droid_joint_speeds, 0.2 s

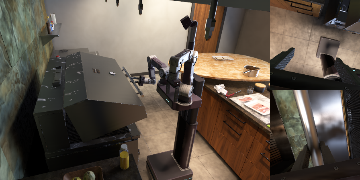R joints 82 74 124 94 104 -108, 347 -424 1209, 98 0 22, 22 0 -98, 29. L joints 36 -7 99 0 88 -36, 261 331 1408, 0 0 -100, 0 -100 0, 110. Torso joints 889. Camera 854 1370 2082, -26 -84 -47, -96 29 1

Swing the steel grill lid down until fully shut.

[-0.12, 0.41, -0.38, 0.09, 0.08, -0.03, 0.78, 0.00, 0.00, 0.00, 0.00, 0.00, 0.00, 0.00, 0.000]
